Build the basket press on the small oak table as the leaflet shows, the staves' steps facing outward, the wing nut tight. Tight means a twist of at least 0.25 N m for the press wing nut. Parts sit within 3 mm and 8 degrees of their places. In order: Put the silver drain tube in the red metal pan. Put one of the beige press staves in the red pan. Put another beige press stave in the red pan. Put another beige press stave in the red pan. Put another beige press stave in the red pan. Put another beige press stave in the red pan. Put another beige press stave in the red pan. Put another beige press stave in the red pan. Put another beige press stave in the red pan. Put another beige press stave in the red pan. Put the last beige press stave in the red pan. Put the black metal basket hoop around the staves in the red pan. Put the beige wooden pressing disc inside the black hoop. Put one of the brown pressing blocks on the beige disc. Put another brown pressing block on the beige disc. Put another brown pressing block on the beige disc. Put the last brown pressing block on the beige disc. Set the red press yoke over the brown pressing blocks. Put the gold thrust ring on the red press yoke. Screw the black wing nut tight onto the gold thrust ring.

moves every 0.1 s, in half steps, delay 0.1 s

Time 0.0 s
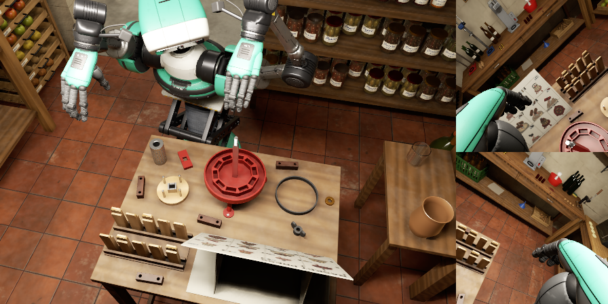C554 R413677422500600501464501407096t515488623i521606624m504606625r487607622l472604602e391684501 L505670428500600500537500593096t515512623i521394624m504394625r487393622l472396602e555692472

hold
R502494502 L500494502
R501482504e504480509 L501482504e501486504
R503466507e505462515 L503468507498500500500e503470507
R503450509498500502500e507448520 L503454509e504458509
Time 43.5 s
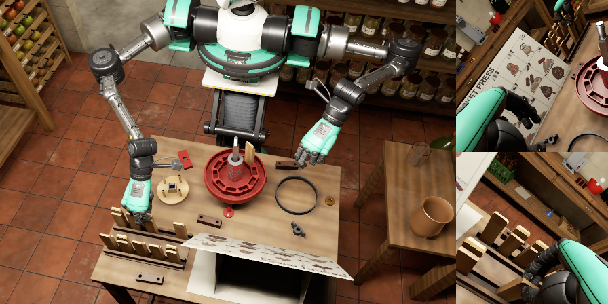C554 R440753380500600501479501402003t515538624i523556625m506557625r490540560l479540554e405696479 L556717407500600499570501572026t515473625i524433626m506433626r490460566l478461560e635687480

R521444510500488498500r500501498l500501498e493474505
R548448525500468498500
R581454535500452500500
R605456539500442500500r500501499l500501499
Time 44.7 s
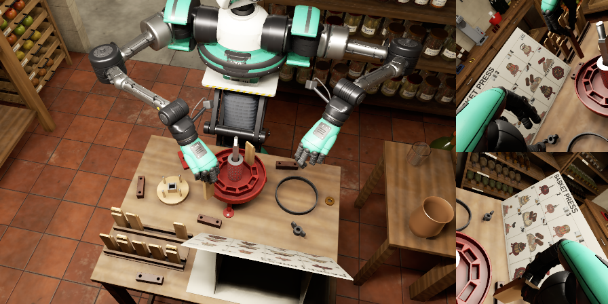C554 R488728400500600500572500430003t515538624i523556625m506557625r490542556l478542551e410690474 L556717407500600499570501572026t515473625i524433626m506433626r490460566l478461560e635687480

R612488545500436498500
R609492548500436498500e564508461
R595500560500436498500e559510468
R576510573500438500500e545514478
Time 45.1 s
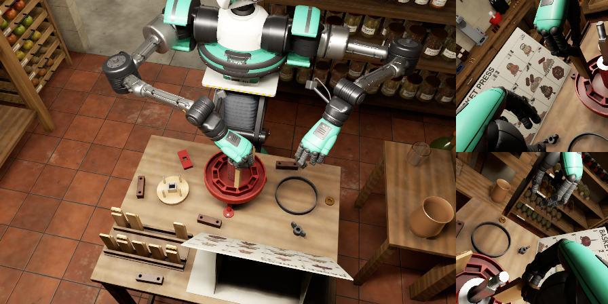C554 R511726410500600501595500470003t515538624i523556625m506557625r490542556l478542551e422691465 L556717407500600499570501572026t515473625i524433626m506433626r490460566l478461560e635687480

R548518570500450500500e526518489
R523520551500464500500
R507514528500480498500
hold
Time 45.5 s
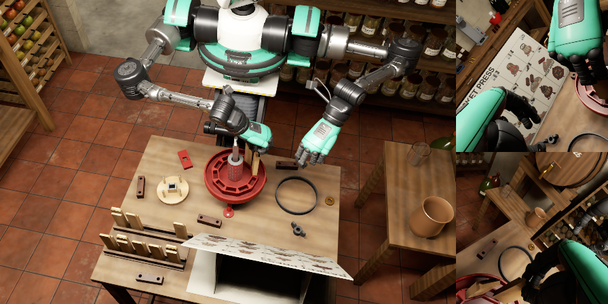C554 R523729423500600500600500506003t515538624i523556625m506557625r490542556l478542551e429694462 L556716407499600499570501572026t515473625i524433626m506433626r490460566l478461560e635687480

hold
hold
hold
R498500502
R498504502500498498500
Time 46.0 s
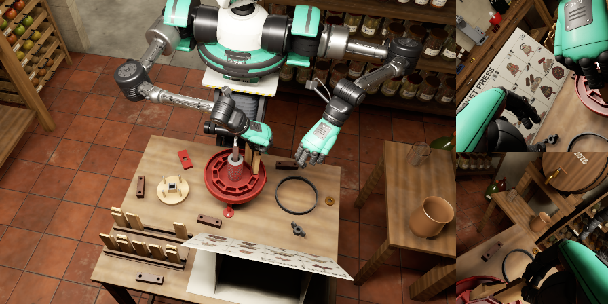C554 R523730424500600501600500510003t515538624i523556625m506557625r490542556l478542551e429695463 L556717407499600499570501572026t515473625i524433626m506433626r490460566l478461560e635687480

R495506503
R495508503501498496500
R495508503
R498510502
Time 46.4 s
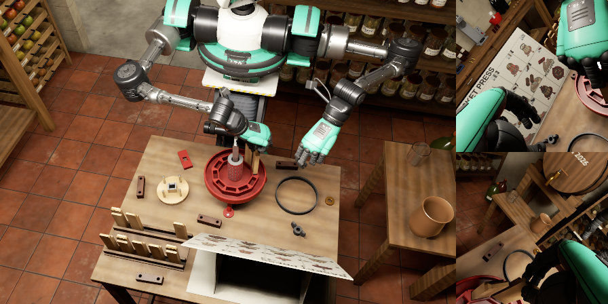C554 R522731425502600501599498511003t515538624i523556625m506557625r490542556l478542551e428697463 L556717407499600499570501572026t515473625i524433626m506433626r490460566l478461560e635687480

R500510500
R500512500
R500510500
R500510500
